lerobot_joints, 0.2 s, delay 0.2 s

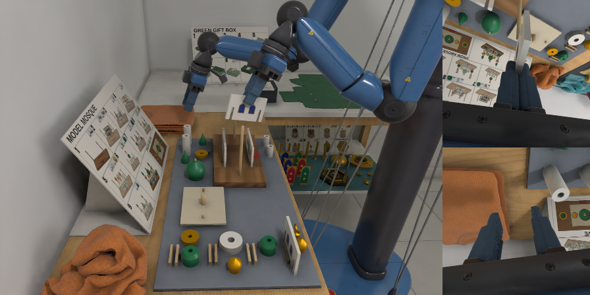R joints -6 19 81 1 -80 -4, 624 -155 128, 34 6 -94, -17 98 0, 40. L joints -26 -1 130 -25 -108 34, 449 131 265, 45 22 -87, -35 94 6, 5. Torso joints 785. Base. Camera 556 904 574, -4 -86 -51, -100 4 2
{"right_j1.pos": -5.7, "right_j2.pos": 18.9, "right_j3.pos": 81.3, "right_j4.pos": 1.5, "right_j5.pos": -80.4, "right_j6.pos": -4.2, "right_grip.pos": 42, "left_j1.pos": -26.4, "left_j2.pos": -1.1, "left_j3.pos": 130.2, "left_j4.pos": -24.6, "left_j5.pos": -108.0, "left_j6.pos": 33.8, "left_grip.pos": 5, "t1.pos": 785.3, "forward.pos": 0.0, "left.pos": 0.0, "turn_left.pos": 0.0}

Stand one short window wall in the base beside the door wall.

{"right_j1.pos": -5.7, "right_j2.pos": 18.9, "right_j3.pos": 81.4, "right_j4.pos": 1.5, "right_j5.pos": -80.4, "right_j6.pos": -4.2, "right_grip.pos": 42, "left_j1.pos": -28.4, "left_j2.pos": 3.0, "left_j3.pos": 118.3, "left_j4.pos": -18.6, "left_j5.pos": -107.1, "left_j6.pos": 24.9, "left_grip.pos": 0, "t1.pos": 785.3, "forward.pos": -0.1, "left.pos": 0.0, "turn_left.pos": 0.0}
